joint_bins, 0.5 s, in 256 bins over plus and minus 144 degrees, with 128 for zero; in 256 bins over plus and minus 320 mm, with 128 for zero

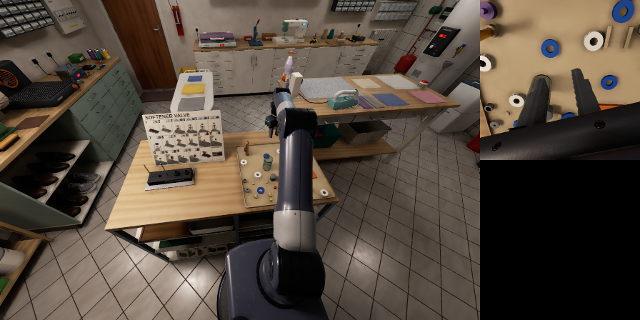R joints 13 64 34 0 83 -32, 683 -146 174, -1 0 -100, 32 -95 -1, 30. Torso joints 591. Base. Head -8 49. Camera 20 142 754, 65 -10 -75, -15 -99 0

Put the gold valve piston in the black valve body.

128 129 127 128 128 128 70 128 128 128 128 128 128
